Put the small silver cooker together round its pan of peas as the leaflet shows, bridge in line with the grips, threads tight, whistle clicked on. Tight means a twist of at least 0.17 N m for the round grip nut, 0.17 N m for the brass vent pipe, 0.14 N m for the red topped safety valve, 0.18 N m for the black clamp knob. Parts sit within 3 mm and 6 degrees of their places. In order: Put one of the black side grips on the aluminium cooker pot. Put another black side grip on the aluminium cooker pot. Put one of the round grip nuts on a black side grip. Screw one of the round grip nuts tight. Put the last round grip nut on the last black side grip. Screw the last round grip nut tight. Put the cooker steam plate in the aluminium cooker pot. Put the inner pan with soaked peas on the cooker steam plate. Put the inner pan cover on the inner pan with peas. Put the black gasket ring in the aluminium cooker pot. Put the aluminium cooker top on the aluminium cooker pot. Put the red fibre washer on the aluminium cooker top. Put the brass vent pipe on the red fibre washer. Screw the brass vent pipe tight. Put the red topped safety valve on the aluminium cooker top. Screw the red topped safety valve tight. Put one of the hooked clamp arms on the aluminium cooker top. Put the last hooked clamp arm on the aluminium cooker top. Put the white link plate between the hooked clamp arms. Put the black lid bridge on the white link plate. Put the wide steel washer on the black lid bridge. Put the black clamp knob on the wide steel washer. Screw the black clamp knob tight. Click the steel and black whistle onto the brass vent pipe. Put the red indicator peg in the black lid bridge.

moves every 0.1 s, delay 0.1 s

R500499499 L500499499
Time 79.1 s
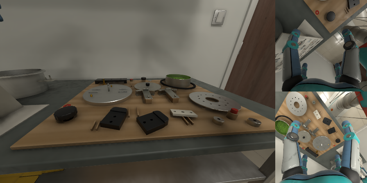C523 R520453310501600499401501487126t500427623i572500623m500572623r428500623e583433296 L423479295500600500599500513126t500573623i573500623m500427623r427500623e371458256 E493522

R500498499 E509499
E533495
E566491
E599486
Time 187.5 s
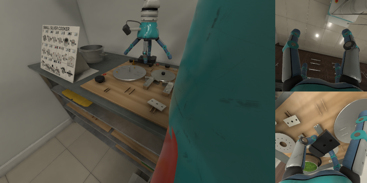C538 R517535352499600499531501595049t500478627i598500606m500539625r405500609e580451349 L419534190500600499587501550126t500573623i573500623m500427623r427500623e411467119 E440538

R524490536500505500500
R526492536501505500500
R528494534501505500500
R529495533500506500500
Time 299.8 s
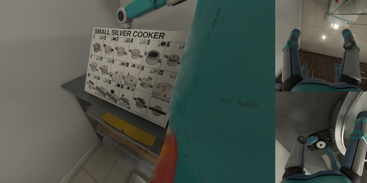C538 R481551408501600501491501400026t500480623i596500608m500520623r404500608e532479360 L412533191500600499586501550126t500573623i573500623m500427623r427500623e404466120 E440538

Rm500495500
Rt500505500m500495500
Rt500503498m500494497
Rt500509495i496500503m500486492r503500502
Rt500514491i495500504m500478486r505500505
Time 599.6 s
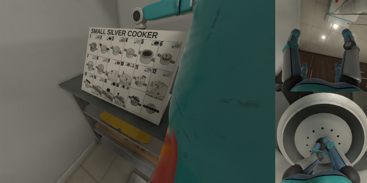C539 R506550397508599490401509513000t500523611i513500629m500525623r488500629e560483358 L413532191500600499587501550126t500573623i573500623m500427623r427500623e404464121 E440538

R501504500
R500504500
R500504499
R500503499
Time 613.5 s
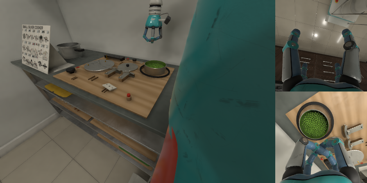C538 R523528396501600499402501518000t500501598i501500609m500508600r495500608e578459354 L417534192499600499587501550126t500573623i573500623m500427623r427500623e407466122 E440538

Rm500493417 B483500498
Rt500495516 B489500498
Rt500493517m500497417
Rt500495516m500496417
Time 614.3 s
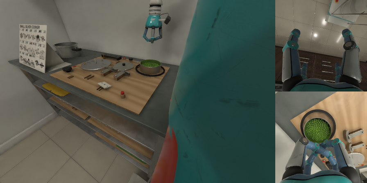C538 R521528395501600499401501517000t500501598i501500609m500508600r495500608e578459353 L416534190499600499586501551126t500573623i573500623m500427623r427500623e409466119 E440538

hold
Rt500495516m500494418
Rt500493517
Rt500495516m500493417
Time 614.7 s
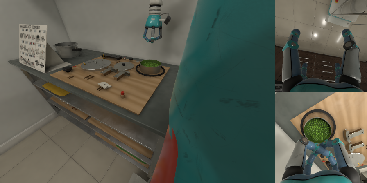C538 R521528396501600499401501517000t500501598i501500609m500508600r495500608e577459353 L416534190500600499586501551126t500573623i573500623m500427623r427500623e409466119 E440538

Rt500492518i498500412m500493418r502500409
Rt500490520i487500420m500482427r511500416
Rt500473527i475500445m500469450r530500441
Rt500451530i483500489m500474494r525500483
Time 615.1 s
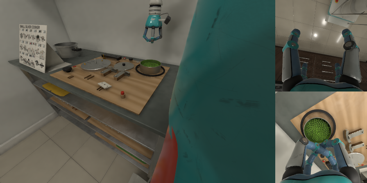C538 R521528396501600499401501517000t500501598i501500609m500508600r495500608e577459353 L416534190500600499586501551126t500573623i573500623m500427623r427500623e409466119 E440538

Rt500434527i525500518m500514525r489500516
Rt500432524i568500512m500560522r435500513
Rt500443510m500569516r436500506
Rt500479496
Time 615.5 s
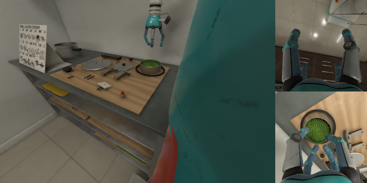C538 R521528396501600499401501517097t500436626i550500629m500545629r453500629e577459353 L416534190500600499586501551126t500573623i573500623m500427623r427500623e409466119 E440538

Rt500491497i522500494m500527494r475500494
hold
Rt500497499m500505498
hold
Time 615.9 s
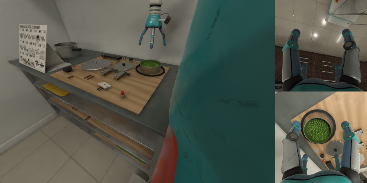C538 R521528396501600499401501517126t500427623i571500623m500571623r429500624e577459353 L416534190500600499586501551126t500573623i573500623m500427623r427500623e409466119 E440538

R501502501t500511500i492500500m500492500r508500500
R501508504t500513500i488500500m500487500r512500500
R502515507500499500500t500512500i488500500r511500500
R504521511t500508499i491500499m500491499r509500499
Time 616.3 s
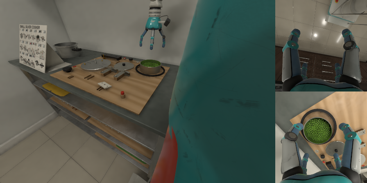C538 R521531397501600499401501516112t500437623i563500624m500562624r437500624e577461353 L416534190500600499586501551126t500573623i573500623m500427623r427500623e409466119 E440538

R504526511500498500500t500506500i496500500r504500500
R502528509t500503500i499500500m500499500r500500499
R501529506t500502501i489500501m500488501r511500501
R502530504t500498500i498500500m500499500r502500500
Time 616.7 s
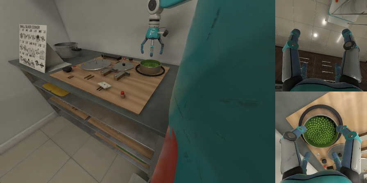C538 R522543401501600498401501514100t500444623i557500623m500557623r442500623e575470355 L416534190500600499586501551126t500573623i573500623m500427623r427500623e409466119 E440538

R502526501t500502500i493500500m500493500r508500500
R501519500501500501500t500501499i504500499m500504499r497500499
R500511500m500504500
R500504499r496500500
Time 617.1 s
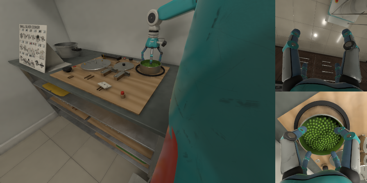C538 R522554402500600499401501514094t500445623i553500623m500552623r448500623e574478356 L416534190500600499586501551126t500573623i573500623m500427623r427500623e409466119 E440538

Ri502500500
hold
hold
R501499499
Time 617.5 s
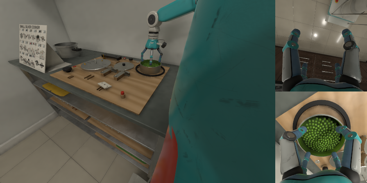C538 R522555402500600499401500514098t500445623i556500623m500556623r445500623e574479356 L416534190500600499586501551126t500573623i573500623m500427623r427500623e409466119 E440538

R500502499
R500504499
R500504499
R501504499
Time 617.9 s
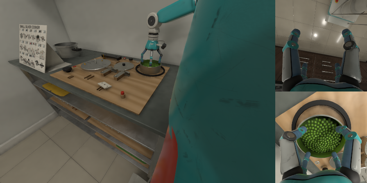C538 R522556401500600499401500514098t500445623i556500623m500556623r445500623e574479356 L416534190500600499586501551126t500573623i573500623m500427623r427500623e409466119 E440538

R501504500
R500504500
R499504500
R500503500
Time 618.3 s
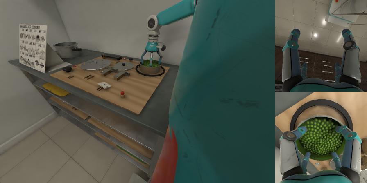C538 R522559401500600499401501514098t500445623i556500623m500556623r445500623e574481356 L416534190500600499586501551126t500573623i573500623m500427623r427500623e409466119 E440538

R501502500
R501501499
R500500499
hold
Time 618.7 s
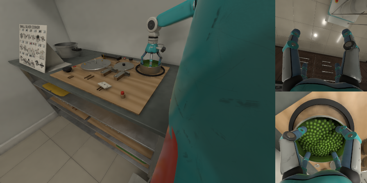C538 R522560401500600499401500514098t500445623i556500623m500556623r445500623e573482355 L416534190500600499586501551126t500573623i573500623m500427623r427500623e409466119 E440538

hold
hold
Rt500491500i508500500m500508500r492500500
hold
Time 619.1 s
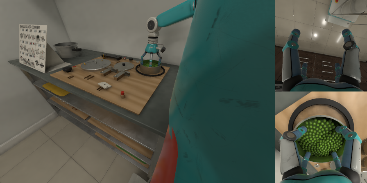C538 R522560401500600499401500514098t500445623i556500623m500556623r444500623e573482356 L416534190500600499586501551126t500573623i573500623m500427623r427500623e409466119 E440538

hold
hold
Ri503500500
Ri504500500
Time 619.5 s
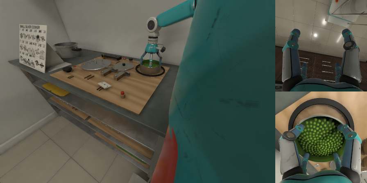C538 R522560401500600499401500514112t500438623i561500624m500563624r437500623e573482355 L416534190500600499586501551126t500573623i573500623m500427623r427500623e409466119 E440538

Rt500498500i504500499r498500500
Ri505500499m500502500
Rt500497500
Ri505500498m500502499
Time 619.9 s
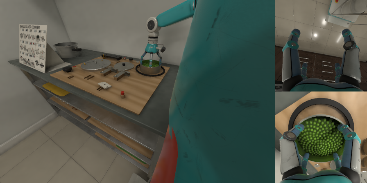C538 R522560401500600499401501514112t500438623i562500624m500563624r437500624e573482355 L416534190500600499586501551126t500573623i573500623m500427623r427500623e409466119 E440538

Ri506500498r498500499
Rm500503499
Rt500497499m500503499r497500499
Rt500496499i507500498
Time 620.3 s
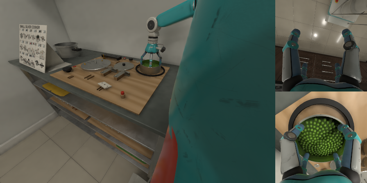C538 R522560401500600499401501514112t500437624i562500624m500563623r437500623e573482355 L416534190500600499586501551126t500573623i573500623m500427623r427500623e409466119 E440538

hold
Ri508500498m500504499
hold
Rt500495499r496500499
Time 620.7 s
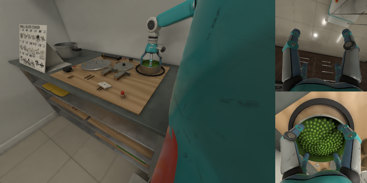C538 R522560401500600499401501514112t500437624i562500624m500563623r437500623e573482355 L416534190500600499586501551126t500573623i573500623m500427623r427500623e409466119 E440538

Rt500493498i511500497m500507499r493500499
Rt500492498i512500497m500508499
Rt500491498i513500496m500508498r492500498
Ri513500496m500509498
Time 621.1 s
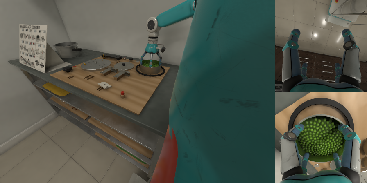C538 R522560401500600499401500514113t500437624i562500624m500563624r437500624e573482356 L416534190500600499586501551126t500573623i573500623m500427623r427500623e409466119 E440538

Rt500490497i514500495m500509497r492500497
Rt500489497m500510497r491500497
Rt500488497i515500495r490500497
Ri516500495
